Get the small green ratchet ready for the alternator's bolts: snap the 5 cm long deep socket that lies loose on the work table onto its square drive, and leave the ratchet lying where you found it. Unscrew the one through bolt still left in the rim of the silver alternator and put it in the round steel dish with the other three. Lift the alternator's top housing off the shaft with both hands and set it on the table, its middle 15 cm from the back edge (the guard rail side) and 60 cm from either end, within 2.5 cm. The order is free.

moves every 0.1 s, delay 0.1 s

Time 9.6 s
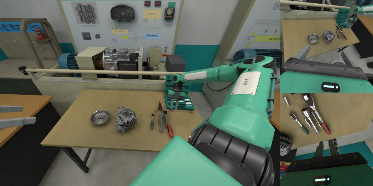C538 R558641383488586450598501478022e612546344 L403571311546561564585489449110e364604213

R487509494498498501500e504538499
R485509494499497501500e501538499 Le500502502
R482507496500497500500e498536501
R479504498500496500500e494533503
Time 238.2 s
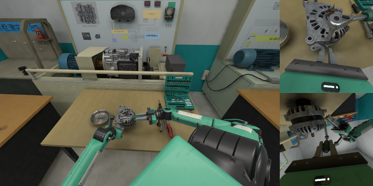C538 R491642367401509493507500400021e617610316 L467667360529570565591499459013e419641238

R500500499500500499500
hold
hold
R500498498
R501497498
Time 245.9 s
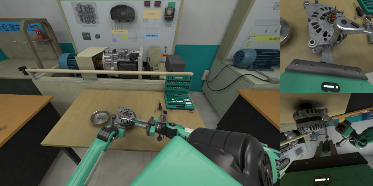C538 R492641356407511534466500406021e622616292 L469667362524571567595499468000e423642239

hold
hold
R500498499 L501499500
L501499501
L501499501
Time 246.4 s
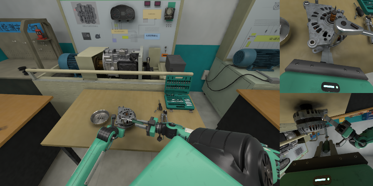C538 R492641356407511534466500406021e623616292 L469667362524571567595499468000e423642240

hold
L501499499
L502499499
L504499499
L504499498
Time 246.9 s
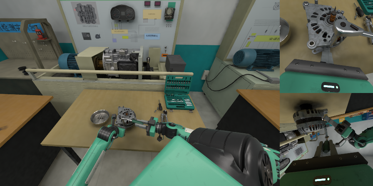C538 R492641356407511534466500406021e623616292 L470667363523571567595499468000e424642240

L504499498
L504499498
L504499498
L503499498
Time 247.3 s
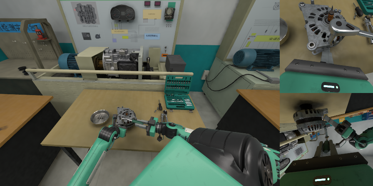C538 R492641356407511534466500406021e623616292 L471667362523571567595499468000e424642240

hold
hold
hold
R500486500501501500500 L500499497
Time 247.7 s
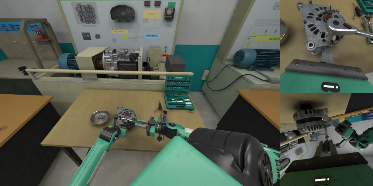C538 R492641356407511534466500406021e623616292 L472667362523571567595499468000e425642240

R501475501504502498500 L499499495
R505476505512504492500 L498499495
R510482510520506488500 L498499496
R513488513525508484500 L499499497
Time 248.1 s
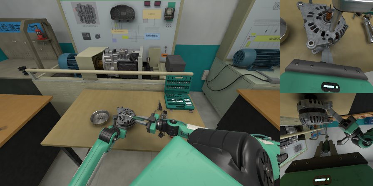C538 R494633358409514540462514409021e626610296 L471667361524571567595499468000e424643238

R514491514527509482500e507476517
R513494514527508480500e505472525
R512497514526508478500e502471530
R512501513525508476500e498471534
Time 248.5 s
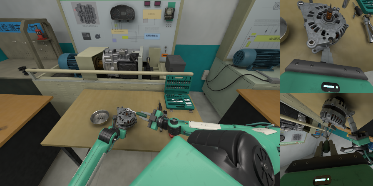C538 R500630365420520557463559428021e629598304 L471667360524571567595499468000e424643238

R512503511524507475500e493473536
R512505511522507474500e490475538
R512506511520507473500
R512508511519506471500
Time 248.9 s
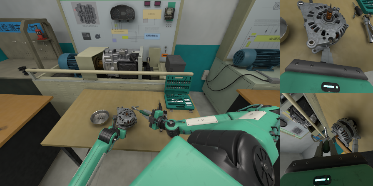C538 R505632371437525573485589457021e627586319 L471667360524571567595499468000e424643238

R512509510517506470500
R512510509515505469500
R512511509513505468500
R512513509511504467500
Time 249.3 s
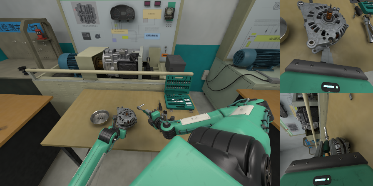C538 R511638376460531586532593482021e620588328 L471667360524571567595499468000e424643238

R512515508510504467500
R512516508508503466500
R512518507505503466500
R512520507503502466500
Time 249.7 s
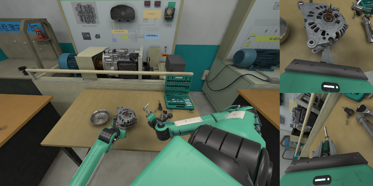C538 R516645380479536591569571488021e617596328 L471667360524571567595499468000e424643238

R512522507501502465500
R512524507498501465500
R511525506497501467500
R510521505497501472500
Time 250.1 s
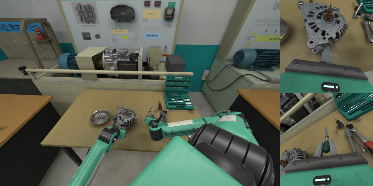C538 R521656384502541591595526486021e610606329 L471667360524571567595499468000e424643238

R507515503497501479500
R504507501498500489500
hold
hold
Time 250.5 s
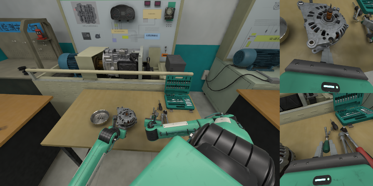C538 R524662385514543589599500484021e605612330 L471667360524571567595499468000e424643238

R500498499501500500500
hold
hold
R500503498
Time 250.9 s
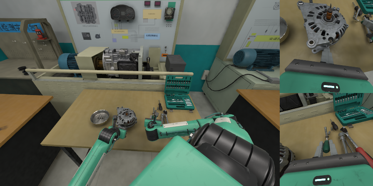C538 R524662385514543589599500484021e605612330 L471667360524571567595499468000e424643238

R500508498
R500512498
R499515496
R499516495
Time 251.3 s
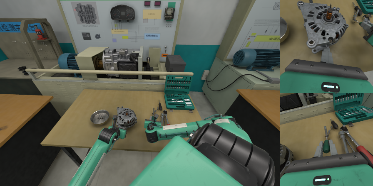C538 R524666385514541590599500484021e604614329 L471667360524571567595499468000e424643238

R499514494
R500514494
R500513494
R500513494
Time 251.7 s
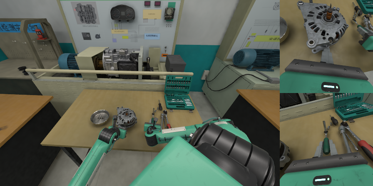C538 R524672383514541590599500484021e603617327 L471667360524571567595499468000e424643238

R500512495
R500511496
R500508497
R500506498
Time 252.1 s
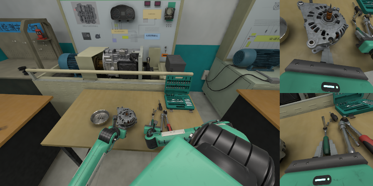C538 R523677382514541590599500484021e602620325 L471667360524571567595499468000e424643238

R500504498
hold
R500500499
hold
hold
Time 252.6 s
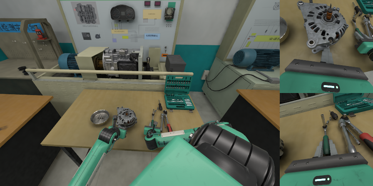C538 R523678382514541590599500484021e602621325 L471667360524571567595499468000e424643238

R500499499499500500515
R500499499499500500513
hold
hold
hold
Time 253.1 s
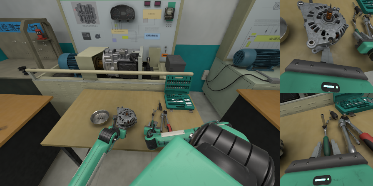C538 R523679382514542590599500484034e602621325 L471667360524571567595499468000e424643238

hold
R499493497
R499486494
R499479492500497500500
R497476492500493500500
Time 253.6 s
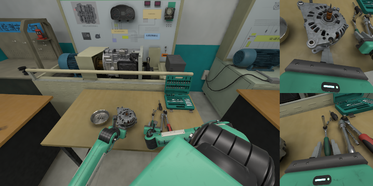C538 R523676380514542589599500484034e602620325 L471667360524571567595499468000e424643238

R497479494501490500500
R497483496501486500500
R496485496500483500500
R495485496500482500500
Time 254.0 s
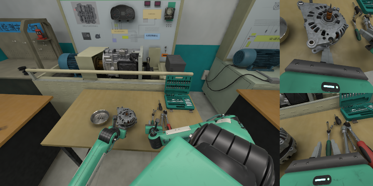C538 R522666378497542591600500503034e610606330 L471667360524571567595499468000e424643238

R496485495501482500500
R496485495501481500500
R495486495500480500500
R494487496499480500496
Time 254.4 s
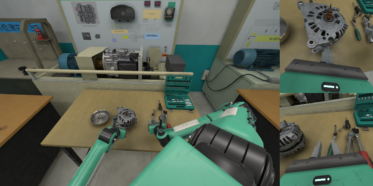C538 R520661377475541588596500527034e614592334 L471667360524571567595499468000e424643238

R494489496499480500500
R494490496500480500500
R494491496500482499500
R494492496500483499500
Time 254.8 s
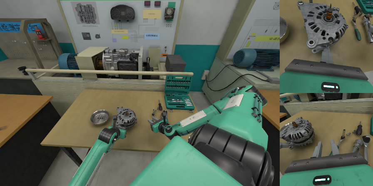C538 R517656375450542576584500555030e616574339 L471667360524571567595499468000e424643238

R494493497500482500500
R494494497499482500500
R494495496499482499500
R494495496499482499500
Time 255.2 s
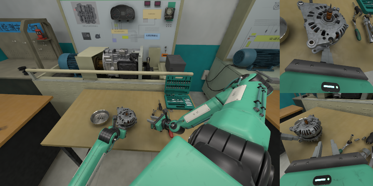C538 R514654374432542560566500575030e615562341 L471667360524571567595499468000e424643238

R494496496499483498500
R493496496499484498500
R493497497499486498500
R494497498499487497500
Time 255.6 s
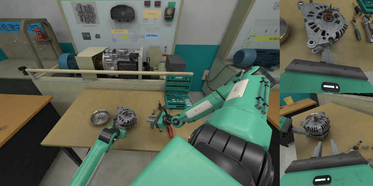C538 R511652373420545540544500590030e614556342 L471667360524571567595499468000e424643238

R493498498499488496500
R492499498498490495500
R488500499496492492500
R485501500496494489500
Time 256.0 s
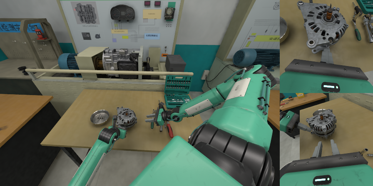C538 R508652372417552522526500597030e613555343 L471667360524571567595499468000e424643238

R485502502496499486500
R486503503497504485500
R488503501497505487500
R491502501498505489500e500527498
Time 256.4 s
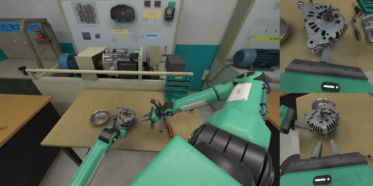C538 R501654374429568519526500597030e614567341 L471667360524571567595499468000e424643238

R495500499499503493500e498516500
hold
R500500498
hold
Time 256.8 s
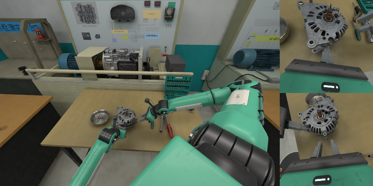C538 R499655374436574520529500596030e614571341 L471667360524571567595499468000e424643238

hold
R489507502500499500500
R479514505500498500500
R480513505
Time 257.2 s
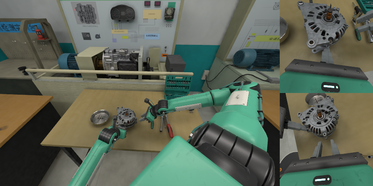C538 R497656375436574519529500596030e613575341 L471667360524571567595499468000e424643238

R487507503
R494502500500500500500
hold
hold
